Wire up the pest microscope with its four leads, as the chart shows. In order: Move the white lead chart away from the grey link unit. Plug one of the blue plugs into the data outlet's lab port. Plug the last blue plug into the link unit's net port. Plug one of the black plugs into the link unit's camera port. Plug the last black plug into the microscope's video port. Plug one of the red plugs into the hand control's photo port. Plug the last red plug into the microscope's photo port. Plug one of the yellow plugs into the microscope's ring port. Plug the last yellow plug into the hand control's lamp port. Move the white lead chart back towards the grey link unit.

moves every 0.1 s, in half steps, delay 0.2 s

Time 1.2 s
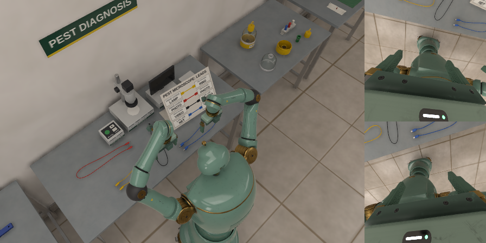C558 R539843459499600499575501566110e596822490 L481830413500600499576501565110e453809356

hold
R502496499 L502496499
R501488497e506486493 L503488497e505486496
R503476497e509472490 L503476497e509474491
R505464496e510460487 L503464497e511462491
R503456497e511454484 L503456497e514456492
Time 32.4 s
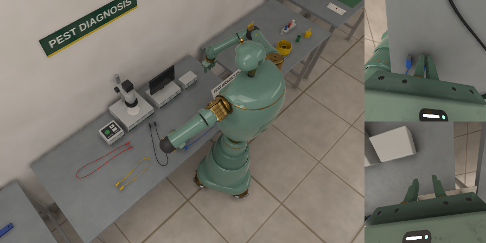C558 R547917621487599504573507568034e619830626 L497954482513598513427500568007e483844428

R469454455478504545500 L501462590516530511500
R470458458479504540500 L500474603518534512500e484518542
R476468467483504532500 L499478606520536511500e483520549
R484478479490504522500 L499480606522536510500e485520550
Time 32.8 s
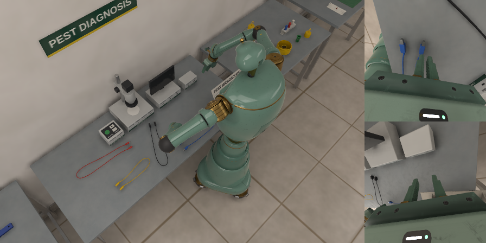C558 R541908612460591491568537564034e630832627 L497945497510598520440490580000e481845433

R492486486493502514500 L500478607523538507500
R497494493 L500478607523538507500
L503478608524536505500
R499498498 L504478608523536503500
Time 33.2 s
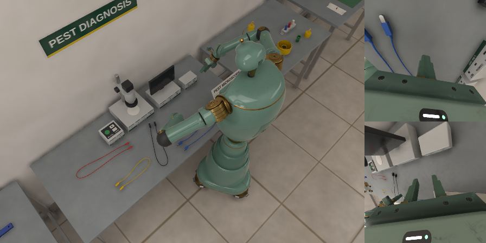C558 R538904608447584486563550559034e634833627 L497941517510595531462475589000e478848442

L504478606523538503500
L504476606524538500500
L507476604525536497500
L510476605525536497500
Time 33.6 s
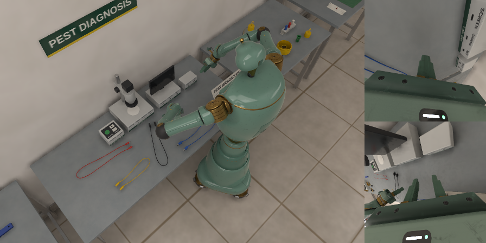C558 R538904608447583485563551559034e634833627 L497936543519588544492457590000e476851459

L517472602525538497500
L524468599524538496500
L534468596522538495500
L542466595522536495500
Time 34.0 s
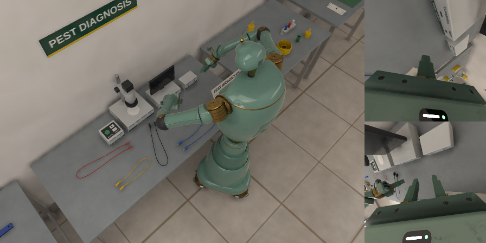C558 R538904608447583485563551559034e634833627 L500931566535578552514441580000e477855474

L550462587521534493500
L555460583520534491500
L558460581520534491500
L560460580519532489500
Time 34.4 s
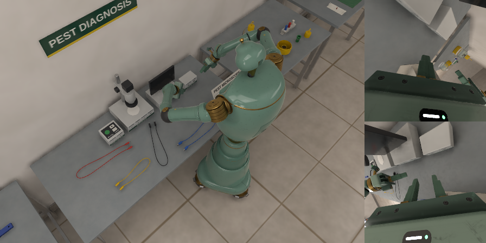C558 R538904608447583485563551559034e634833627 L509923586553568551530429563000e485861492

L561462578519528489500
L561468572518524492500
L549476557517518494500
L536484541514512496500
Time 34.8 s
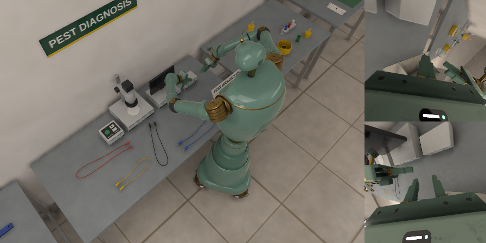C558 R538904608447583485563551559034e634833627 L522915603569556546537418544000e499862512

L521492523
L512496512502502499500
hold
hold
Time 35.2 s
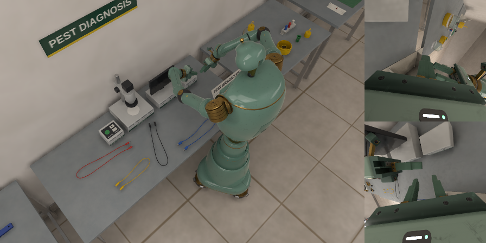C558 R538904608447583485563551559034e634833627 L529912611574550544538414534000e507860521

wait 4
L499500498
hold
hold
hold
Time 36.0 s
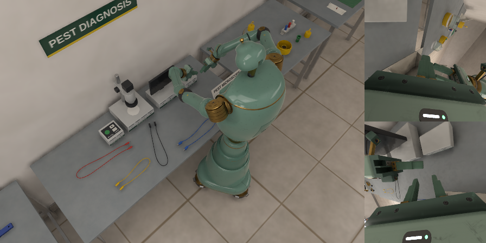C558 R538904608447583485563551559034e634833627 L529912611574550544538414534000e507860521

R506508508505498491500 L496504476501496502500
R513522520509498481500 L490508448500490504500
R518536531517496468500 L484512420497484508500
R526544539522494457500 L483514403495482509514
R528542542522496455500 L486516395495482509506
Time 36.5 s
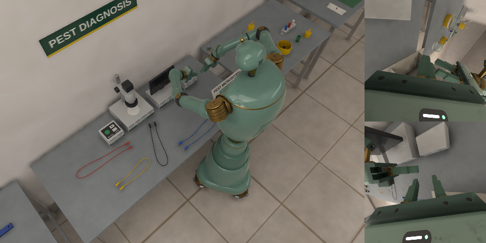C558 R540907611455589488566542562034e629832627 L527913604571552548538415537000e496865505

R529538540520498461500 L488518394495482509500
R523530531517500468500 L486518395495480509505
R515520519512500477500 L481518394493478508506
R509510509508500488500 L479522393489474509500
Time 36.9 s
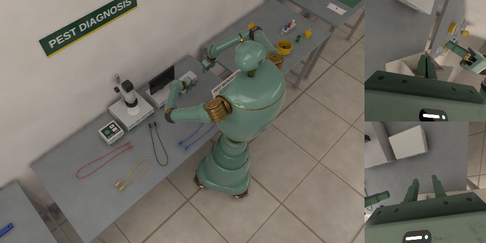C558 R544915618481598500572514568034e620831626 L524917585560559554539419544002e486865485

R504504505504500494500 L476524397488472512503
L475528400483470512500
L474532398481466511503
R500500500 L470532399479462512500
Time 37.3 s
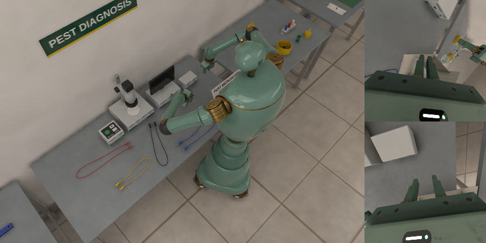C558 R546918621492599506573502569034e615831624 L520922562544567560535426557008e480860463

L468534398475460513503
L463536398472456510500
L459536398469452509504
L456536397466450507500
